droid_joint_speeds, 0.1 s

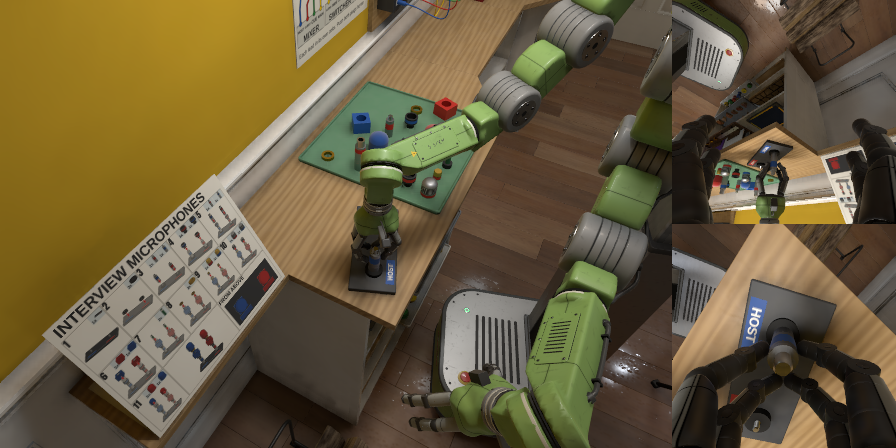R joints -41 34 4 50 147 106 165, 480 153 70, 0 0 -100, 92 38 0, 25, tips 19 -21 146, 18 20 146, -18 7 147, -18 -9 147. L joints 69 -7 58 50 134 162 -101, 304 503 181, 26 -43 -87, 85 52 0, 126, tips 18 74 147, 18 -74 147, -18 -74 147, -18 74 147. Torso joints 835. Base. Camera 435 830 946, 12 -64 -76, -98 -20 0

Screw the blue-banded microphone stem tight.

[0.00, -0.01, 0.00, 0.01, 0.00, 0.01, 0.00, 0.64, 0.000, -0.038, 0.000, 0.000, 0.034, 0.000, 0.000, 0.077, -0.001, 0.000, -0.064, 0.000, 0.00, -0.01, 0.01, 0.00, 0.00, 0.00, -0.01, 0.00, 0.000, 0.000, 0.000, 0.000, 0.000, 0.000, 0.000, 0.000, 0.000, 0.000, 0.000, 0.000, 0.000, 0.000, 0.000, 0.00]
